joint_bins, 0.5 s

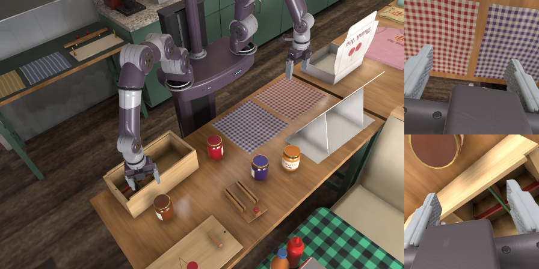R joints 55 41 20 86 0 33 -31, 309 -546 165, 0 1 -100, -41 -91 0, 86. L joints 16 6 17 126 0 31 -15, 328 263 283, 0 0 -100, 0 -100 0, 94. Torso joints 806. Base. Camera 1033 -702 1092, -60 36 -71, 60 79 -10

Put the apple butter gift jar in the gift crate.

104 154 121 101 128 136 199 248 128 128 128 128 128 128 128 255 128 128 128 128
